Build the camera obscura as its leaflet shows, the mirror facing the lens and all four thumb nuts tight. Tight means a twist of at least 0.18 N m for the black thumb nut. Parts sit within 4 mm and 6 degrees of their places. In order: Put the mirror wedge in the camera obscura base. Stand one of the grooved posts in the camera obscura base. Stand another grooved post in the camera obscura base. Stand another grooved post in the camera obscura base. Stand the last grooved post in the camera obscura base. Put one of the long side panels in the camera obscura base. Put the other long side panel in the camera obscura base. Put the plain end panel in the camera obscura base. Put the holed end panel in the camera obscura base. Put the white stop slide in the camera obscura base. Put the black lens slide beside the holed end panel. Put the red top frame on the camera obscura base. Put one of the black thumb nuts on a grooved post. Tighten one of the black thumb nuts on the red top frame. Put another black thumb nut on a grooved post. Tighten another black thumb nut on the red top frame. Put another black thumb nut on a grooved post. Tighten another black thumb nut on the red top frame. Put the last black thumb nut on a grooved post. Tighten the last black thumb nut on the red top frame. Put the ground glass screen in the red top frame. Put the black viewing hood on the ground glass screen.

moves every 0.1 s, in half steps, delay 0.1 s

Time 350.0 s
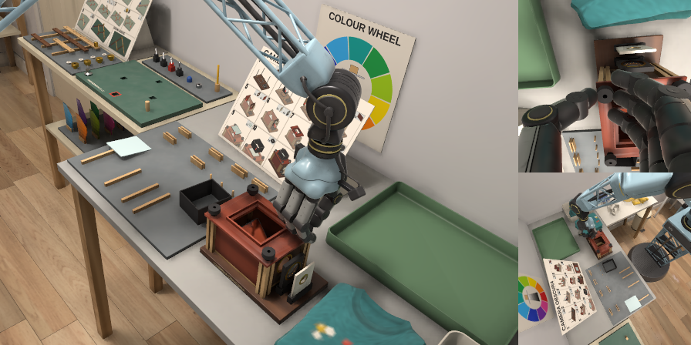C536 R542656421500600501415501447020t500478675i530516676m500522678r470516676e448522443

R498502499499528502500
hold
hold
R498498499m500494498
R498498499500492500500t500503499m500497499
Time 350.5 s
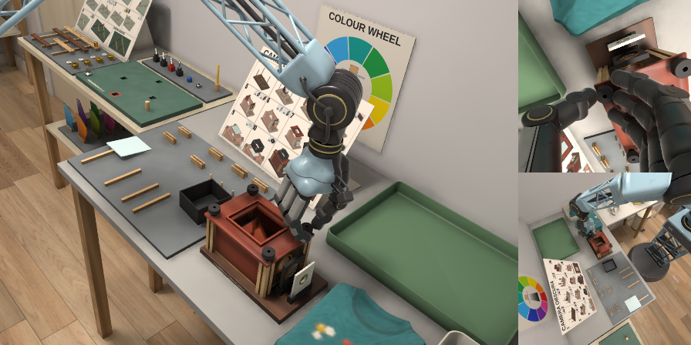C536 R542656421500600501406500466021t500478675i530516676m500522678r470516676e447525446

R498498499500460500500t500499500m500501500
R498498499500426500500i500501500r500501500
R498498499500408500500t500499500m500501500
R500500500500406500500i500502500m500501500r500502500
R499500502500406500500t500499500i500503500m500502500r500503500
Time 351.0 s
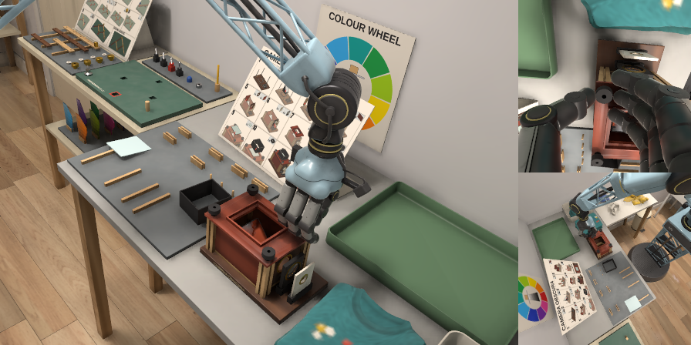C536 R542655421500600500438500422024t500476676i530517676m500523678r470517676e448521440

R500500500500406500500t500496500i500505500m500504500r500505500
R500498500500404500500t500495500i500504500r500504500
R500498500502404501500t500497500
R500498500502404501500i500503501r500503501
R500498500501404498500i500504501r500504501
